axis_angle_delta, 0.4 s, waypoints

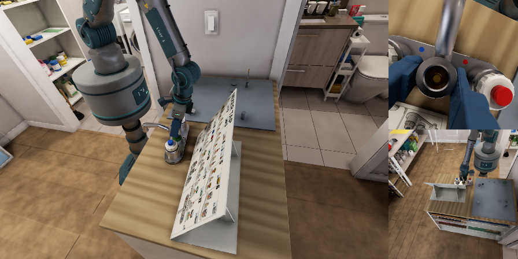R 441 -240 80, -27 -2 -96, -9 100 0, 39. Base. Camera 694 -761 615, -23 68 -70, 97 24 -8

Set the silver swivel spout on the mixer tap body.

position: 0.1 0.0 -0.3; rotation: -0.29 -0.28 0.92 0.1; gripper: 2.9
base: 0.0 0.0 0.0
